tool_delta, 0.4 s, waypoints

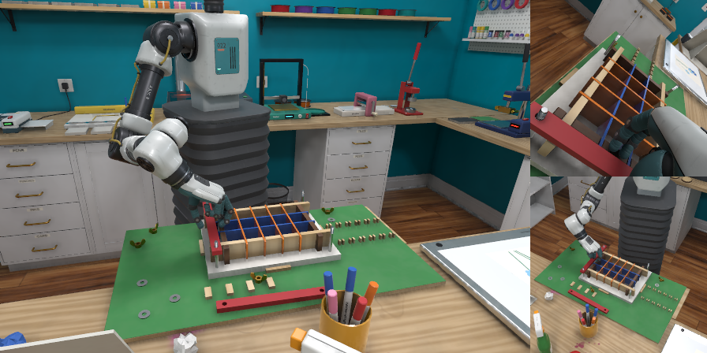R -127 435 731, 3 100 0, 97 -3 24, 34, tips 15 23 124, 24 71 125, 6 71 125, -10 41 61, -22 40 55. Base. Camera 522, 1 39 92, 100 -2 0

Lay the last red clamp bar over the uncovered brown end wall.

R500501480501500500501t500500500i500500500m500499500r500500502l501499505 B500499500
